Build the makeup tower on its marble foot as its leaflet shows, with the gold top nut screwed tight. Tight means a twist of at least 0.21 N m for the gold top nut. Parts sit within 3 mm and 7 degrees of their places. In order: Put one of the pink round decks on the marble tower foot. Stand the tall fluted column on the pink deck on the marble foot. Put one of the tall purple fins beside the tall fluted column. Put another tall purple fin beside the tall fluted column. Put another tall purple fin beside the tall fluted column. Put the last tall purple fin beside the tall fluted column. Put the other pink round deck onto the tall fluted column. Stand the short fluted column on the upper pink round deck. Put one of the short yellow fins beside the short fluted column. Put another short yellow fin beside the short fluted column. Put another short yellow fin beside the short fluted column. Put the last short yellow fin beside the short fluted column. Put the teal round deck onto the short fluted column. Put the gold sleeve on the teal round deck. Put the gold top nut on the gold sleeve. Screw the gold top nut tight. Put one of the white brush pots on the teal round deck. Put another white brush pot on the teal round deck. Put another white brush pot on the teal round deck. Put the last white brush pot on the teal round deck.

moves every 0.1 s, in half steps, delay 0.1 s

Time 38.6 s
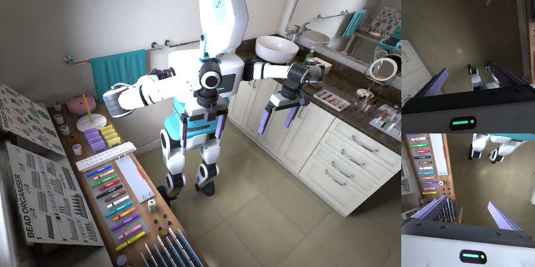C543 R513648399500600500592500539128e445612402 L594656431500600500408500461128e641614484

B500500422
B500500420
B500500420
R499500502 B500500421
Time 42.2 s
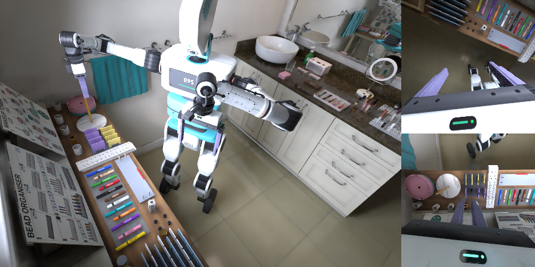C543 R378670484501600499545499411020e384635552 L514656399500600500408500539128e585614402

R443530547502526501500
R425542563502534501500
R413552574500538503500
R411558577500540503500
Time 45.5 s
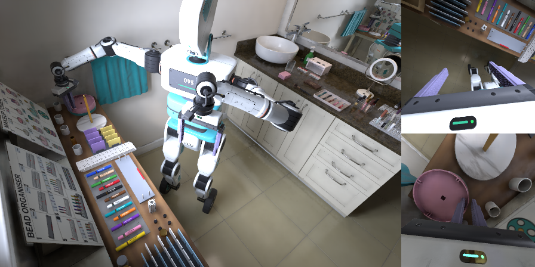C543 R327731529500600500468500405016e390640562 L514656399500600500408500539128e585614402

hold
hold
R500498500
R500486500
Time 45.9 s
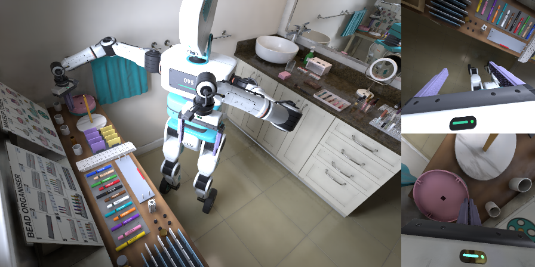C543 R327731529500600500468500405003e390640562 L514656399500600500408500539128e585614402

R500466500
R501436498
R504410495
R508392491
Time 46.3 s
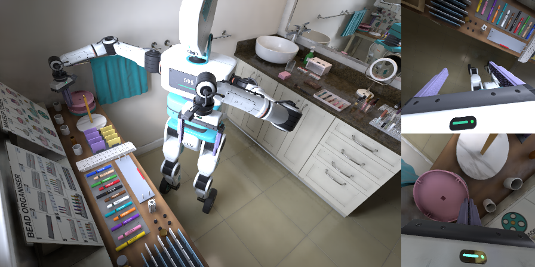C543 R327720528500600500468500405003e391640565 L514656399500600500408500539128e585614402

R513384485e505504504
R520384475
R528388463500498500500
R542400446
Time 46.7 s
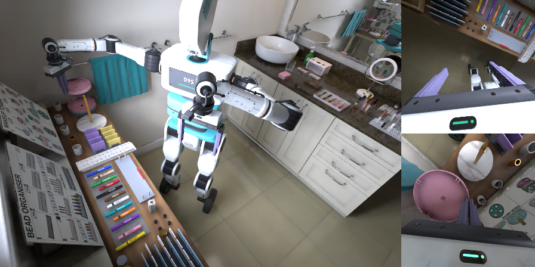C543 R331695524500600499468499405003e392640566 L514656399500600500408500539128e585613401

R553416429
R564444416
R571470408
R571496408501498498500e483498468
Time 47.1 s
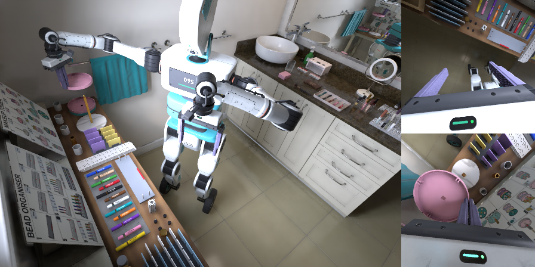C543 R343679508499600500468499405003e390638563 L514656399500600500408500539128e585613401

R564514416
R545526439
R525532466
R511528486
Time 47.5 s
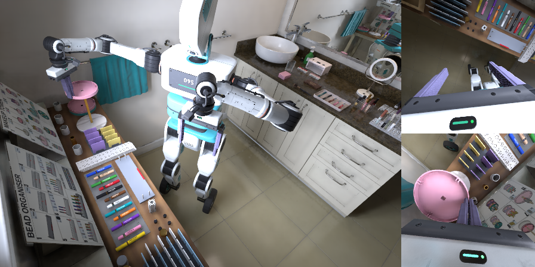C543 R354682493499600500469500405003e387637557 L514656398500600500408500539128e585614402

R504518495
R501510498
R500506500
R500504500501500498500
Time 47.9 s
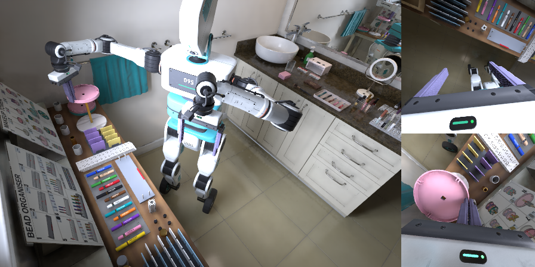C543 R355686491500600500469500405003e387637557 L514656399500600500408500539128e585614402

hold
hold
hold
R499508502
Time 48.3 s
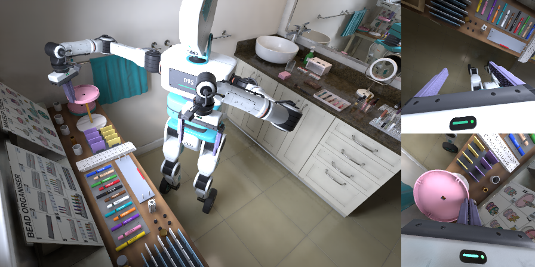C543 R355687491500600500469500405003e387637557 L514656399500600500408500539128e585614402

R499516502500502500500
R499522502
R500530500
R500550500
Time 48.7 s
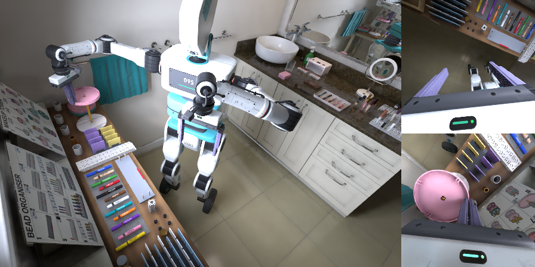C543 R355691492500600500468500405003e387637558 L514656399500600500408500539128e585614402

R501570498
R501584498
R501594498
R501598498
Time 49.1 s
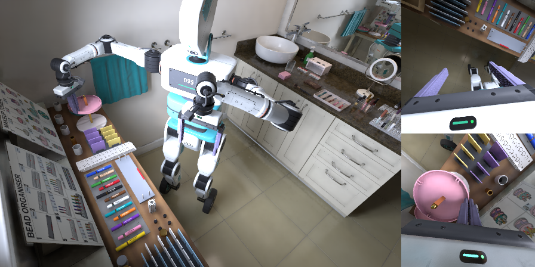C543 R355707492500600500469500405003e388637559 L514656399500600500408500539128e585614402

R501598498
R501590498
R501576498
R501554498
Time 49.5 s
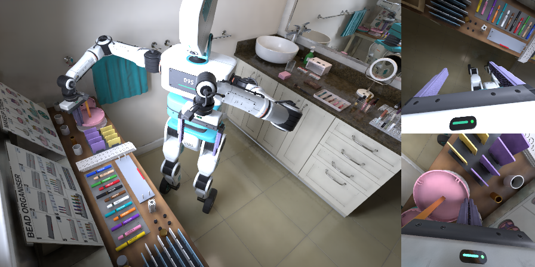C543 R355729492500600500469500405003e386636556 L514656399500600500408500539128e585614402

R501534498
R501518498
R501508498
R501504498
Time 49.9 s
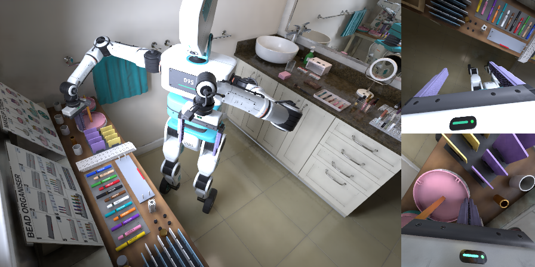C543 R355736492500600500469500405003e385637553 L514656399500600500408500539128e585614402

hold
hold
R500500500500500500500
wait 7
R500500500500500500540
R500500500500500500540
R500500500500500500540
R500500500500500500540
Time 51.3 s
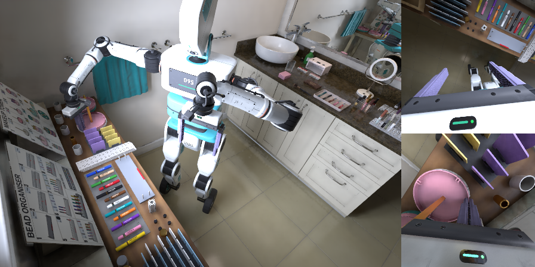C543 R355736492500600500469500405003e385637553 L514656399500600500408500539128e585614402

R500500500500500500539
hold
hold
hold
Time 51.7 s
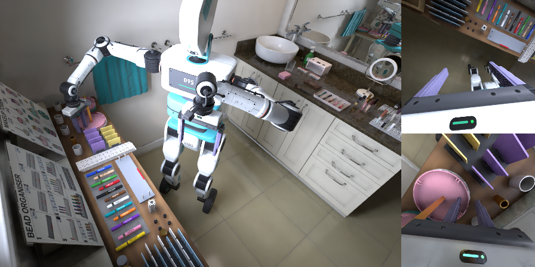C543 R355736492500600500469500405043e385637553 L514656399500600500408500539128e585614402

hold
hold
R500496500
R500484500500502500500
R504466495
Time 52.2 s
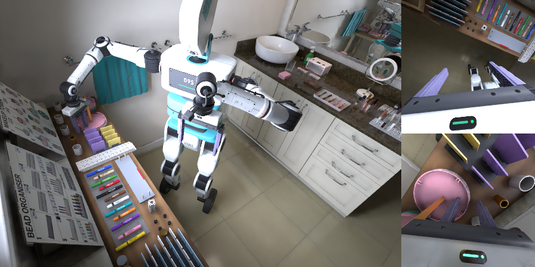C543 R355735492500600500469500405050e385637553 L514656399500600500408500539128e585614402

R515444479
R529432459500500497500
R550434435499502494500
R570444415498502493500
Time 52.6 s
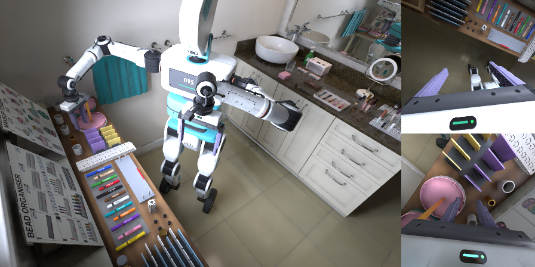C543 R362721483502600499468500405050e384636553 L514656399500600500408500539128e585614402

R579456407498500493500
R583466408498500493500
R587474406498502493500
R590478406496502492500
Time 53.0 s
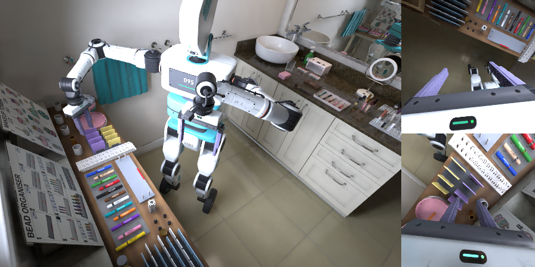C543 R378713465506600498467500406050e381636543 L514656399500600500408500539128e585614402

R592482407498502490500e486492416 Le500500500
R592484410498502490500
R592486410495502491500
R595490410495502491500
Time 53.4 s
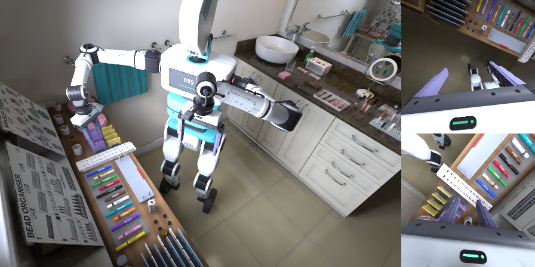C543 R398709444512599496466501406050e378635523 L514656399500600500408500539128e585614402

R595492410495500491500
R595494410495500491500e516498405
R596494411495502491500e525496404
R598496412496502492500e532502407
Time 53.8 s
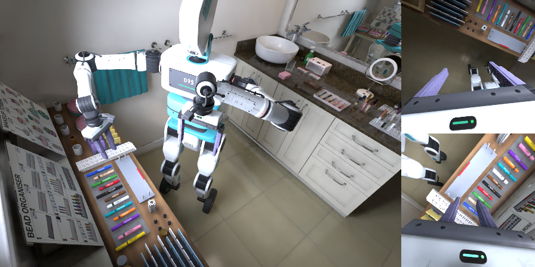C543 R420707424519598493465501406050e380636502 L514656399500600500408500539128e585614402

R598498412496502492500e539504408
R598500412495502491500
R597504414495502491500
R595508413495502493500
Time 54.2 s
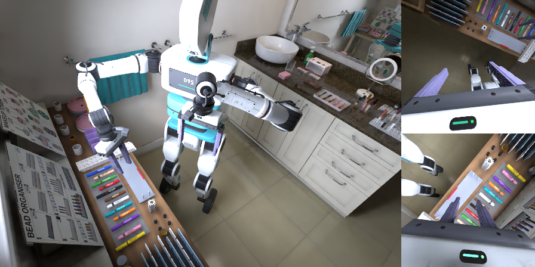C543 R445707402526596491463501407050e393637475 L514656399500600500408500539128e585614402

R595510413495502493500
R594514414495502493500
R590522416494502495500
R579530425495500496500
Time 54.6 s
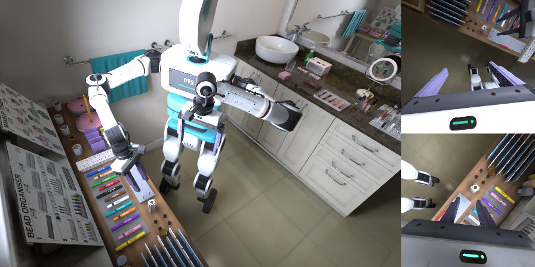C543 R463710386530595489462501407050e406640462 L514656399500600500408500539128e585614402

R552536449
R526538472
R505532488
R498522496
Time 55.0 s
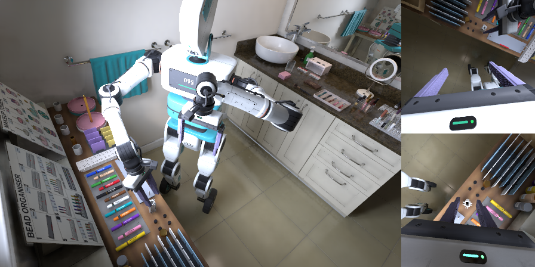C543 R474717376532594488463501407050e421645452 L514656399500600500408500539128e585614402

R498512499
R500506500
R497504500
hold
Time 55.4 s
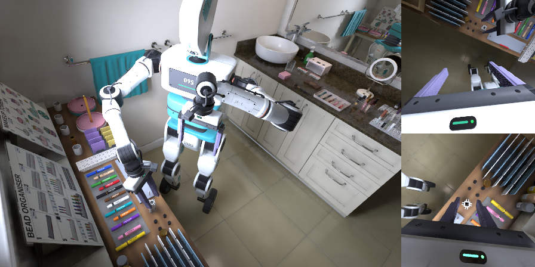C543 R474720376532594488463500407050e422647452 L514656399500600500408500539128e585614402

hold
hold
R499512504
R498524506
R497532503
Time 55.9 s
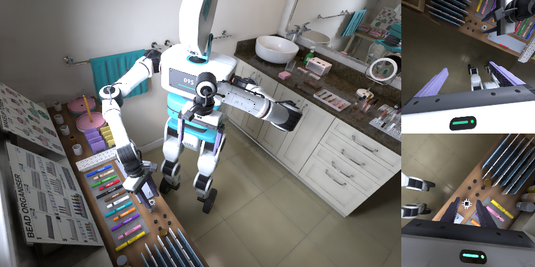C543 R473721376532594488463500407050e421647452 L514656399500600500408500539128e585614402

R498532499498500499500
R500524500
R500514500
hold
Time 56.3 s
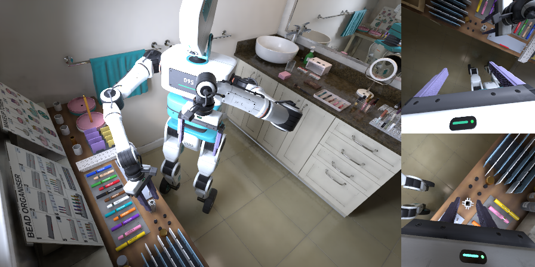C543 R473728377532594487463500407050e421651453 L514656399500600500408500539128e585614402

hold
R500500500
hold
R500500500500500500460
R500500500500500500460
R500500500500500500460
